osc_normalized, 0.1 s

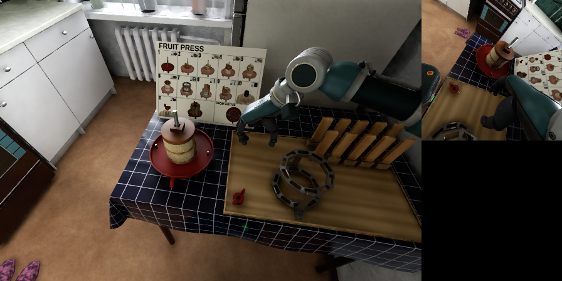R 490 -116 183, -10 -21 -97, 34 91 -23, 56, tips 15 11 124, 24 82 126, 6 82 125, -10 40 66, -21 39 59. Base. Camera 131 -1 598, 65 3 -76, 4 -100 0

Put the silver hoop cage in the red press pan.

[-0.036, -0.144, -0.067, -0.017, 0.001, -0.016, -0.17, 0.000, 0.000, 0.000, 0.000, 0.000, 0.000, 0.000, 0.000, 0.000, 0.000, 0.000, 0.000, 0.000, 0.000, 0.000, 0.000, 0.000, 0.000]
